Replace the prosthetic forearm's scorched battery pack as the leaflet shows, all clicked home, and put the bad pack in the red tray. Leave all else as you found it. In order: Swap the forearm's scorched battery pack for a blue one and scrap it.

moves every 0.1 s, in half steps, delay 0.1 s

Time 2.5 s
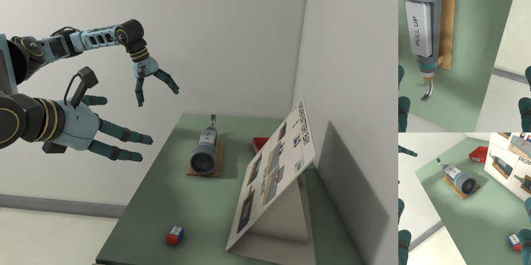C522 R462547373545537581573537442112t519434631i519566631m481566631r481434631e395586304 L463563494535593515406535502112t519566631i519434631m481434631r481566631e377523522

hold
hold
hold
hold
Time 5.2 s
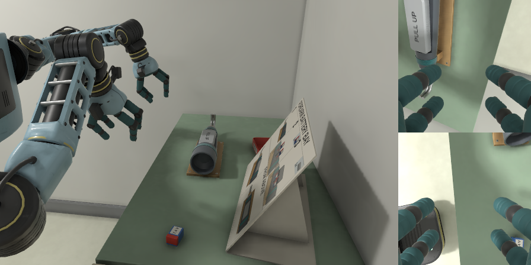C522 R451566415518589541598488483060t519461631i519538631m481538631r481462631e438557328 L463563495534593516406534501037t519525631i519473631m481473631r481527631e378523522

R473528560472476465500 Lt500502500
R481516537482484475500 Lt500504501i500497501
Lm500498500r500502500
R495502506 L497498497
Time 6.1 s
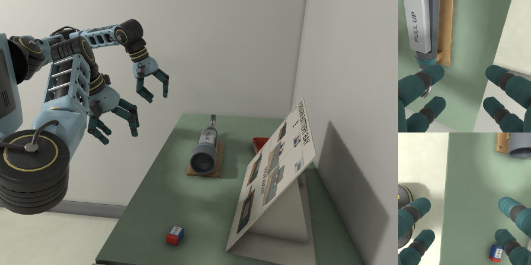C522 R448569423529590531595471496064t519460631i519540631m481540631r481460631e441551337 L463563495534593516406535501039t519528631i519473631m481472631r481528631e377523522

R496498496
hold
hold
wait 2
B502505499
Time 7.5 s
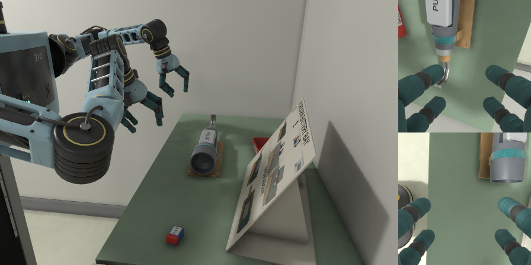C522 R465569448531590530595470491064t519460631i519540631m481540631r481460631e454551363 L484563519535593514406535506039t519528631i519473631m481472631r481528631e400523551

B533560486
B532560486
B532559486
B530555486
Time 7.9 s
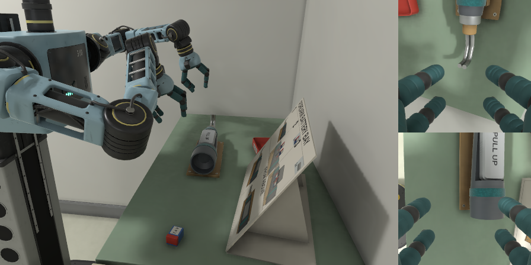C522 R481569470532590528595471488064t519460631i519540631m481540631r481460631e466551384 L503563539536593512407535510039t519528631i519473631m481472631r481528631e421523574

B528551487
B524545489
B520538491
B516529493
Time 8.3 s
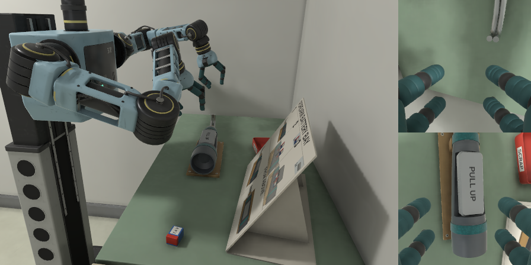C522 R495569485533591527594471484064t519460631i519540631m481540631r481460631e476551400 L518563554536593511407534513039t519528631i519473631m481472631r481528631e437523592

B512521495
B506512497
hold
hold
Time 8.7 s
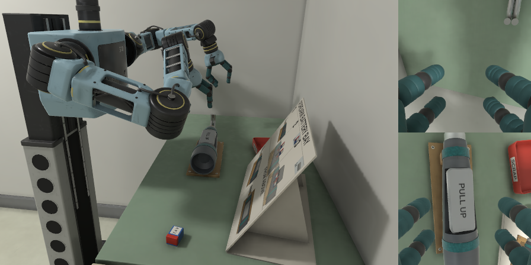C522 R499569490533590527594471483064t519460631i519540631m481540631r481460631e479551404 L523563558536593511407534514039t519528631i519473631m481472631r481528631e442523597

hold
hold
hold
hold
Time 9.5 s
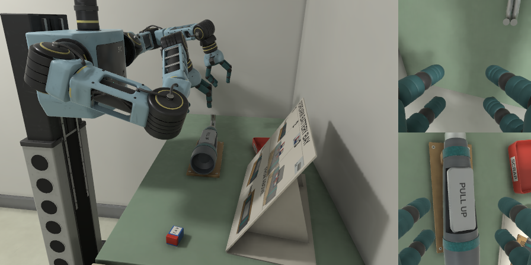C522 R498569489533590527594471483064t519460631i519540631m481540631r481460631e479551405 L523563558536593511407535514039t519528631i519473631m481472631r481528631e442523597

hold
R504514501495500506500
R510530501490500513500
R520552505482500522500
R527566506477500528500
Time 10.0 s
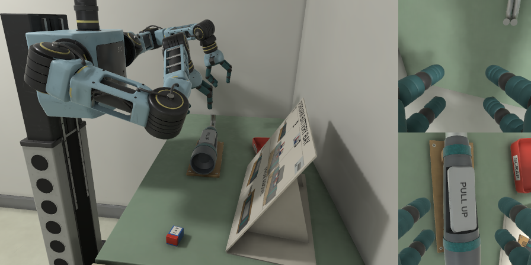C522 R500573490528593523596475485064t519460631i519540631m481540631r481460631e479551407 L523563558536593511407535514039t519528631i519473631m481472631r481528631e442523597

R530576509474500530500
R531580508474500533500
R530580509475500532500
R526576508475500529500e500488558
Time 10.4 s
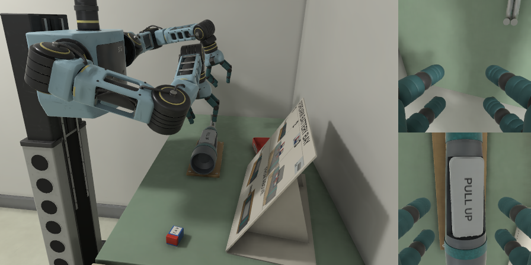C522 R504585491512599510599490487064t519460631i519540631m481540631r481460631e480551415 L523563558536593511407535514039t519528631i519473631m481472631r481528631e442523597

R518566504484500520500e501488545
R511554503490502510500
R506546500
R501540499499500501500
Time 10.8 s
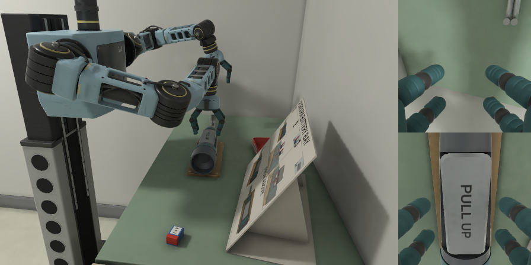C522 R507596492500600500599500487064t519460631i519540631m481540631r481460631e480550421 L523563558536593511407535514039t519528631i519473631m481472631r481528631e442523597

R499528499500500500500
hold
hold
R497500497
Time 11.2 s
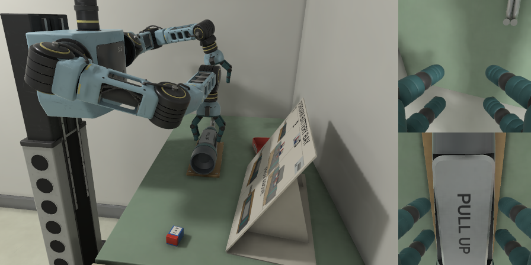C522 R507600492500600500599500487064t519460631i519540631m481540631r481460631e479551421 L523563558536593511407535514039t519528631i519473631m481472631r481528631e442523597

hold
hold
R498500496t500505500i500495500m500495500r500505500
R497502494
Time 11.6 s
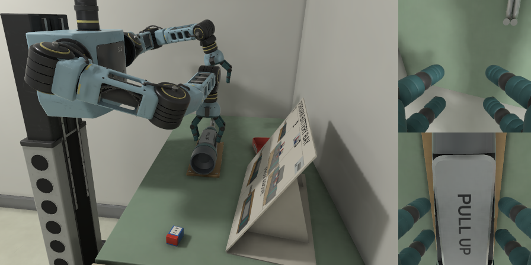C522 R507600492500600500599500487064t519460631i519540631m481540631r481460631e479551421 L523563558536593511407535514039t519528631i519473631m481472631r481528631e442523597

R497502494t500505500i500495500m500495500r500505500
Rt500505500i500495500m500495500r500505500
Rt500505500i500495500m500495500r500505500
Rt500505500i500495500m500495500r500505500
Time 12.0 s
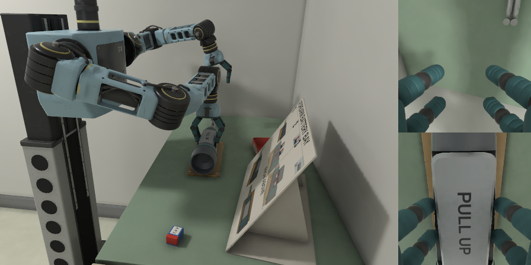C522 R507601491500600500599500487051t519467631i519534631m481534631r481466631e479551420 L523563558536593511407535514039t519528631i519473631m481472631r481528631e442523597

Rt500500499i500499500m500499500r500505500
Rt500510498i500485497m500485497r500515497
Rt500520494i500470490m500470490r500530490
R499498499t500528490i500459482m500459482r500541482
R499488499t500527491i500460483m500460483r500540483
R499476499
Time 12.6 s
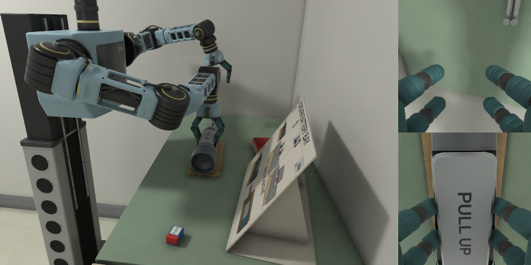C522 R507601491500600500599500487045t519470630i519531631m481531631r481470631e479551420 L523563558536593511407535514039t519528631i519473631m481472631r481528631e442523597

R499458499
R497442497 L496500493
R497422494501500496500 L491508472499500501500
R497406486501500493500e518440481 L481516444494502503500
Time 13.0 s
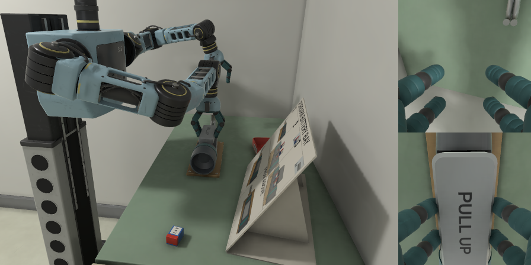C522 R507593491501600500599499487045t519470630i519531631m481531631r481470631e480548420 L522563557536593511407534514039t519528631i519473631m481472631r481528631e443524597

R497408453501500487500e520430444 L472528410490502505500
R495422415502500483500e514440406 L464536384489502506500
R494452381502500480500 L461542370487502507500
R493476362502500480500 L459544363487502507500
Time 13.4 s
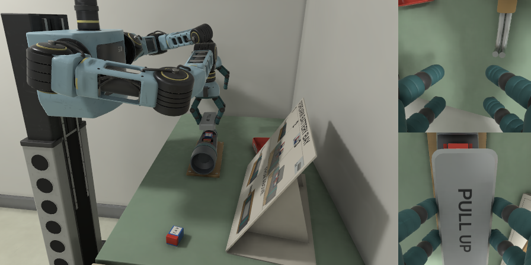C522 R507579478511599502599489487045t519470630i519531631m481531631r481470631e483539407 L517570538533594505406532513039t519528631i519473631m481472631r481528631e451532594

R494496354501500482500 L459544363486502506500
R494504352501500484500 L458544364486502506500
R493506350501500484500 L458544364486504506500
R493508350501500484500 L456544363486504506500
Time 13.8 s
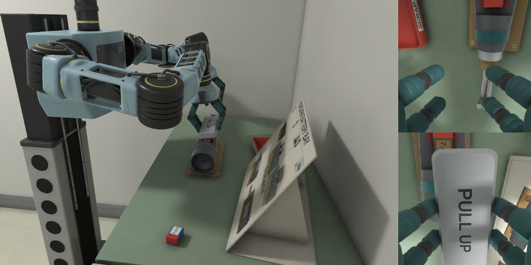C522 R507579455522598504597479487045t519470630i519531631m481531631r481470631e476539383 L511577516529596497405530512039t519528631i519473631m481472631r481528631e464546586

R493514350500500483500 L458544361486504506500
R493524353501500484500 L458544364486502506500e564556415
R493544364e394520397 L464538384489502506500e555534428
R495568380499502499500e403526422 L470530409490502505500
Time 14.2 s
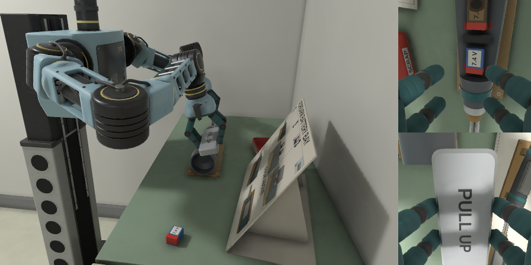C522 R507583434529596505595472487045t519470630i519531631m481531631r481470631e460540362 L505584497526596491404527511039t519528631i519473631m481472631r481528631e475556572

R497598412496502513500 L479518444
R498616443494500524500
R499612469494500527500 L496502493
R498590484495500523500
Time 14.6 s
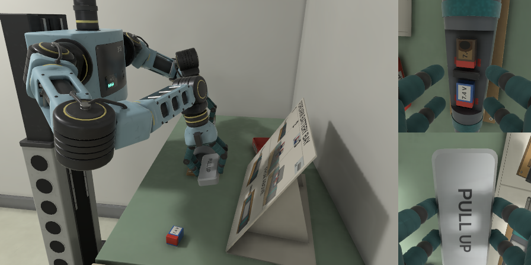C522 R506600422520598503597481487045t519470630i519531631m481531631r481470631e453545358 L503586489525596489404526511039t519527631i519473631m481472631r481528631e478558567

R497556492
R496528496
hold
hold
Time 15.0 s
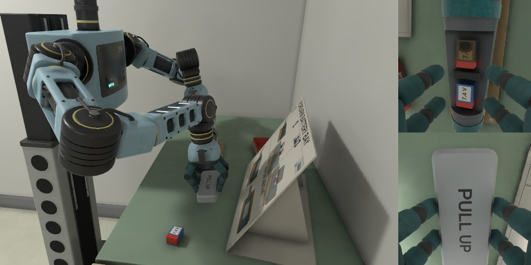C522 R506607421514599501598486487045t519470630i519531631m481531631r481470631e453548359 L502586489525596488404526511039t519527631i519473631m481472631r481528631e478558568

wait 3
R500498500 L499500501
R501496501
hold
hold
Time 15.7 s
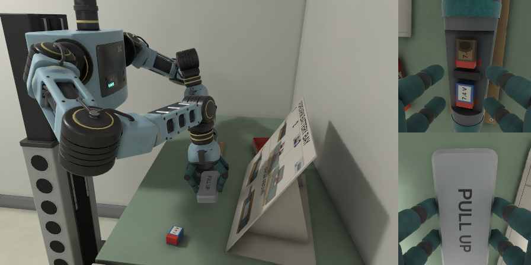C522 R506607421514599501598486487045t519470630i519531631m481531631r481470631e454548359 L503586490525596488404526511039t519527631i519473631m481472631r481528631e478558568

L499500501
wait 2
R497516500499500507500 L501504493503500508500
R496532499499500516500 L507512484506500517500e525494471
R496544496498500523500 L513522474512500528500e540486452
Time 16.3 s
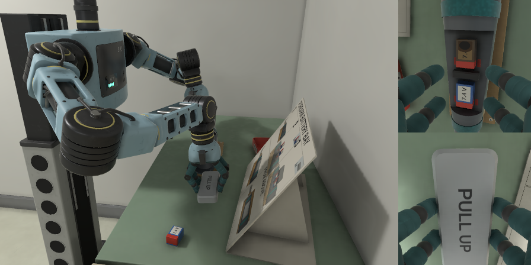C522 R506610421509600501599491487045t519470630i519531631m481531631r481470631e454548360 L503587488520598490403521512039t519528631i519473631m481472631r481528631e479558566

R497548494498500523500 L517528467515500534500e548478443
R497542497498498517500 L516530468516500532500e544476445
R497534497 L511530474513500526500e537472455
R497520500 L505534483509500517500e523478472
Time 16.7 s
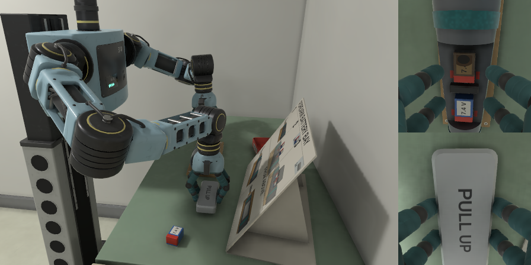C522 R506617421500600500599500488045t519470630i519531631m481531631r481470631e457551363 L506593484502600499401502513039t519527631i519473631m481472631r481528631e487554558

L503540491e510490490
L500542497
R497500500 L499542501
L499530501
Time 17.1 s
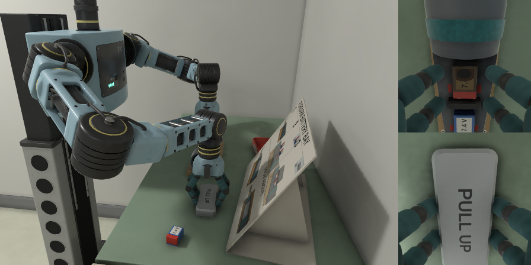C522 R506618421500600500599500488045t519470630i519531631m481531631r481470631e457551363 L506599483500600501401500513039t519527631i519473631m481472631r481528631e488553556

L499516501
hold
hold
R499498501
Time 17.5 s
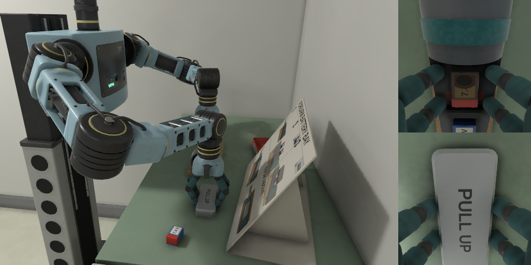C522 R506618421500600500599500488045t519470630i519531631m481531631r481470631e457551363 L506601483500600500401500513039t519527631i519473631m481472631r481528631e487554556

hold
R499500501t500513497i500478494m500478494r500521494 Lt500495500i500505500m500505500r500495500
R499502501t500499500i500499500m500499500r500499500 L499502501
Rt500498500i500502500m500502500r500498500 Lt500495500i500505500
Rt500496500i500504500m500504500r500496500 Lt500495500i500505500m500505500r500495500
Rt500494500i500507500m500507500r500493500 Lt500495500i500505500m500504500r500496500
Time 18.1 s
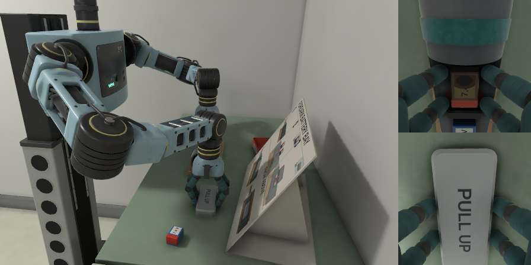C522 R506618421500600500599500488050t519467630i519533631m481533631r481467631e457552363 L506601483500600500401500513029t519522631i519477631m481477631r481523631e487554557

Rt500493501i500507500m500507500 Lt500495500i500505500m500504500r500496500
R500490500500502500500t500496501i500504500m500504500r500496500 Lt500501500i500501500m500504500r500495500
R499472499500506500500 Lt500495498i500508497m500507498r500493498
R499456499500518500500 Lt500484494i500523490m500522491r500479491
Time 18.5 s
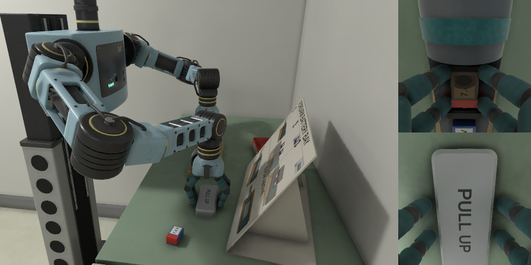C522 R506617421500600500599500487062t519461631i519539631m481539631r481461631e457551363 L506601483500600500401500513024t519520631i519480631m481480631r481520631e487554557

R497450500499538499500 Lt500475489i500535481m500534482r500466482
R499452501500554497500 L497492500t500474487i500537478m500536479r500463478
R499454501500564497500 L497482500r500464479
R499456501500570497500 L497460500
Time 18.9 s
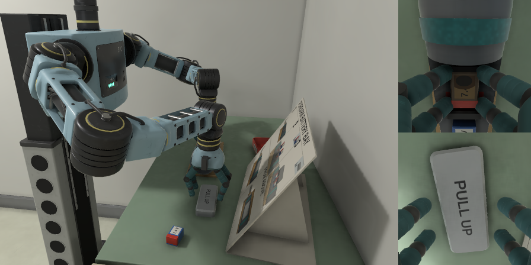C522 R506610421501600500594499467062t519461631i519539631m481539631r481461631e456549362 L506601483500600500401500513020t519518630i519482631m481482631r481518630e487554557

R496458499500572500500 L499436501i500537478
R494462497501572499500 L503418503497494494500e516452504
R493468493500570497500 L509410505494482486500e513446512
R491472489500570497500 L529418510491470478500
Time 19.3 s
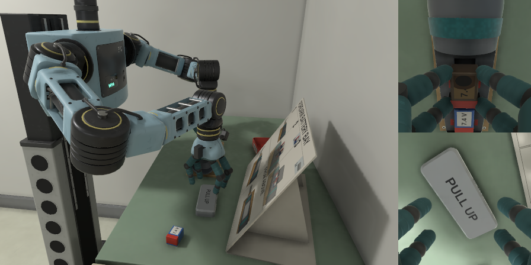C522 R506603420502600500574499433062t519461631i519539631m481539631r481461631e456548361 L506591483502600499401502511020t519518630i519481631m481482631r481518630e489548557

R490476485500570497500 L553434520489464473500
R488480481501572499500 L583454529488460472500
R484484476501572499500 L604474535485460472500
R481486471501572499500 L619490540482460472500
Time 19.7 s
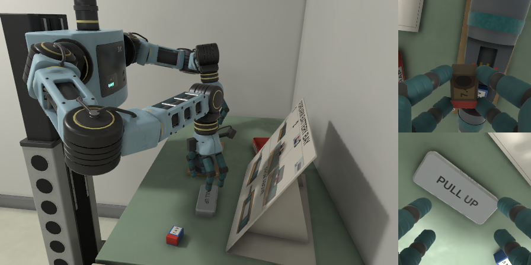C522 R504599417503600499537498407062t519461631i519539631m481539631r481461631e453547359 L518580487518598494402518488020t519518630i519481631m481482631r481518630e488543562

R478490465501572499500 L626502542481462471500
R476492461501570499500 L626512544479462472500
R475496460500570497500 L624522543479462475500
R475498460500570497500 L619536540481460482500
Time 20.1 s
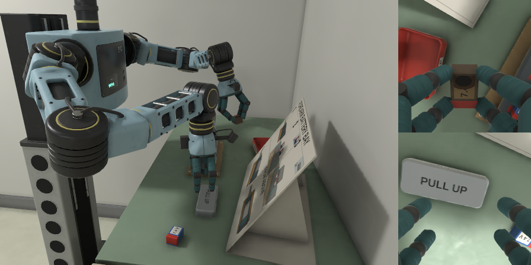C522 R500598411504600499498499400062t519461631i519539631m481539631r481461631e447546354 L539582493533594490411528465020t519518630i519481631m481482631r481518630e486544566

R473498458503572497500 L617550539484458496500
R473498455503572497500 L613566538486458506500
R470500453503572497500 L611578536486456515500
R470500450503570497500 L600578534489460514500
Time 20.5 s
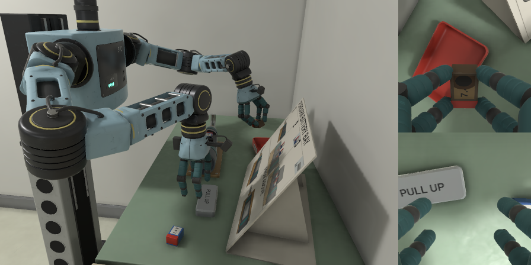C522 R496598404506600498458501409062t519461631i519539631m481539631r481461631e440544350 L558591499534593490421523443020t519518630i519481631m481482631r481518630e488547561

R470500450503570497500 L581570527492466512500
R470500453503570497500 L556550520496476507500
R472500454503572497500 L530530512497486503500
R473500458504572498500
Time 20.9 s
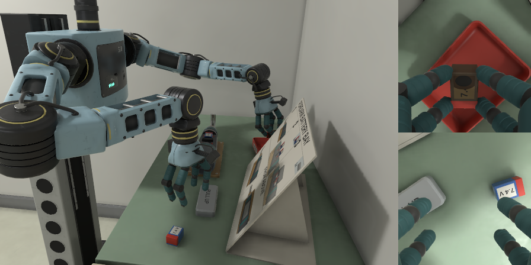C522 R492598397507600498430503429062t519461631i519539631m481539631r481461631e431541346 L569600503530595491430516431020t519518630i519481631m481482631r481518630e491549552

R475500463504572498500
R478502465503570497500
R479502469503570497500
R482502472504570496500
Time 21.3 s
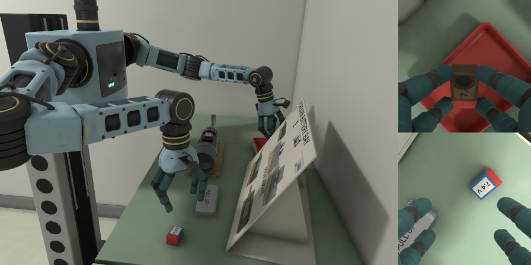C522 R489598390507600497407506463062t519461631i519539631m481539631r481461631e424537345 L570601503530595491431515429020t519518630i519481631m481482631r481518630e491549552

R482502475506570497500
R482502472506570497500 Lt500476489m500536478
R479504469506570497500
R479506469504564496500
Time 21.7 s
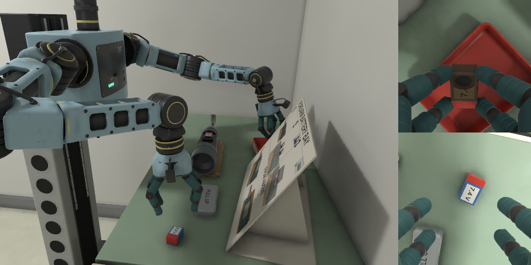C522 R486599386508600498400508502062t519461631i519539631m481539631r481461631e418533344 L570601503530595492431516429020t519518630i519481631m481482631r481518630e491549552

R482504472503554497500
R487504479501538499500
hold
R496500496500510500500
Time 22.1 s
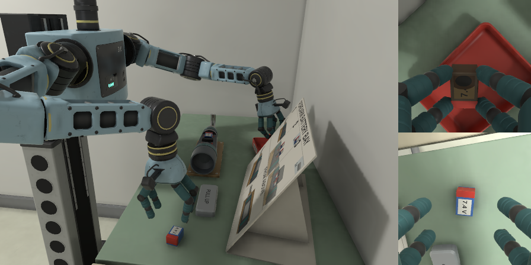C522 R484600381509600497405510531062t519461631i519539631m481539631r481461631e415530343 L570601503530595492431516429020t519518630i519481631m481482631r481518630e491549552

R497498500
hold
hold
R506522508502500507500t500506500i500494500m500494500r500506500 L496516502
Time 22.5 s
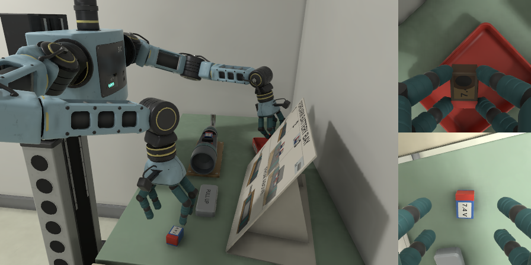C522 R483600381509600497406509533062t519461631i519539631m481539631r481461631e414530343 L570601503530595492431516429020t519518630i519481631m481482631r481518630e491549552

R512546514505500513500t500502500i500496500m500496500r500504500 L496534502
R513562518508500515500t500511499i500482498m500482498r500518498 L497550500
R510564515505500513500t500505500i500495500m500495500r500505500 L497556500
R505558510t500505500i500495500m500495500r500505500 L497548500
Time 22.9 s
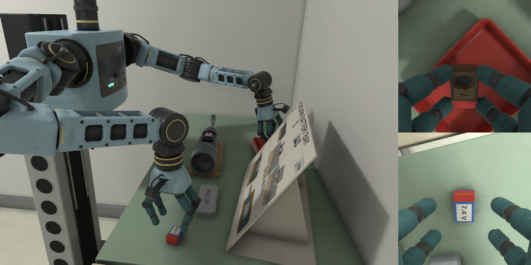C522 R485608383501600500406501533042t519469631i519528630m481528630r481472630e421537344 L570608503530595492431515429020t519518630i519481631m481482631r481518630e490551551

R500548506t500505499i500493499m500494499r500506499 L496538502
R497532503500500500500t500514496i500479494m500479494r500521494 L496522502
Rt500504499i500495499m500495499r500505499
Rt500497502i500506502m500506502r500494502
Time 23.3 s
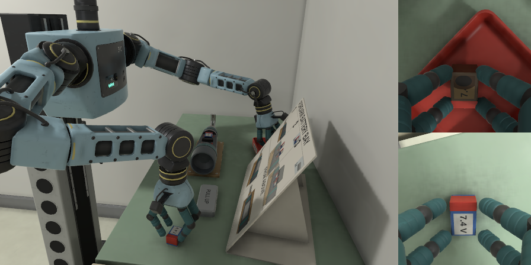C522 R486615384500600500406500533021t519479629i519516628m481517628r481483628e422540345 L570613503530595492431516429020t519518630i519481631m481482631r481518630e490553550

Rt500494502i500512503m500512503r500488503
Rm500509502r500490502
Rt500499500m500504501r500496501
R499500501500498500500t500505500i500496500m500496500r500505500 L499500501t500488496i500521492m500520492r500480492
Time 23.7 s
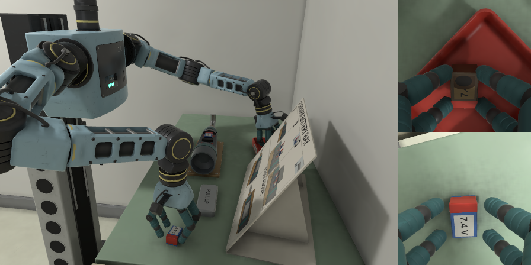C522 R486615384500600500406500533038t519473631i519527631m481528631r481472631e422540345 L570613503530595492431516429020t519518630i519481631m481482631r481518630e490553550

R499502501500494500500t500504500r500505500 L499502501t499500500i500499500m500499500r500499500
Rt500505500m500495500r500506500 Lt500502500i500498500m500498500r500502500
R499502501500494500500t500505500i500496500m500495500r500506500 Lt500504500i500496500m500496500r500504500
Ri500496500m500495500r500506500 Lt500506500i500494500m500495500r500507500
